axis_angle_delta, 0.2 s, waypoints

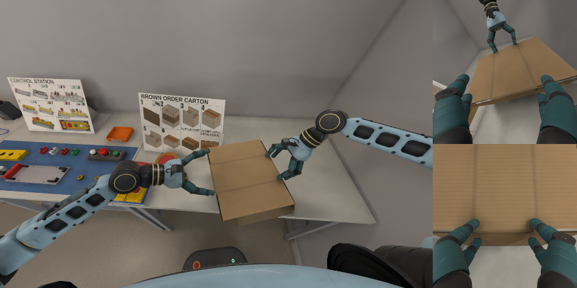R 391 -266 1019, -4 44 -90, 99 10 0, 81, tips 19 -49 131, 19 49 132, -19 49 131, -19 -49 131. L 363 1 1066, 18 -90 -40, -93 -2 -37, 112, tips 19 66 131, 19 -66 131, -19 -66 131, -19 66 131. Base. Head -6 50. Camera 129 -9 1486, 64 -7 -77, -10 -99 0

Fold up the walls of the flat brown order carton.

right position: 0.4 -3.8 1.3; rotation: -0.74 0.67 0.05 0.3; gripper: 8.1; thumb: 0.0 0.0 0.0; index: 0.0 0.0 0.0; middle: 0.0 -0.1 0.0; ring: 0.0 0.0 0.0
left position: -0.1 0.6 -0.1; rotation: -0.14 -0.96 -0.25 11.8; thumb: 0.0 0.0 -0.1; index: 0.0 -0.1 0.0; middle: 0.0 0.0 0.0; ring: 0.0 0.0 0.0
base: 0.0 0.0 0.0
